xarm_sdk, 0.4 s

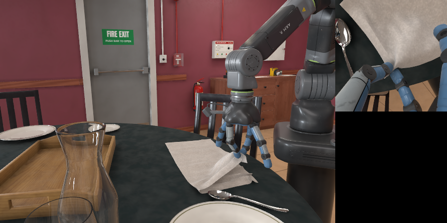R 240 360 90, -1 0 -100, -61 -79 0, 0, tips 0 -7 148, 89 0 145, 0 8 148, -94 0 144. Camera 172 1019 347, 39 -90 -21, -92 -40 -2
arm.set_servo_cartesian([239.9, 360.4, 90.4, 180.0, 0.5, -37.4])
arm.set_gripper_position(0)
arm.move_thumb(0.0, -6.7, 148.1)
arm.move_index(89.2, 0.2, 144.9)
arm.move_middle(0.2, 8.1, 147.6)
arm.move_ring(-93.9, -0.1, 143.5)

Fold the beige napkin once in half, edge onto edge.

arm.set_servo_cartesian([261.4, 367.9, 109.4, 179.9, 0.4, -37.4])
arm.set_gripper_position(2)
arm.move_thumb(0.0, 23.3, 126.1)
arm.move_index(89.3, 0.2, 144.9)
arm.move_middle(0.2, -31.3, 114.9)
arm.move_ring(-89.3, -0.1, 145.1)
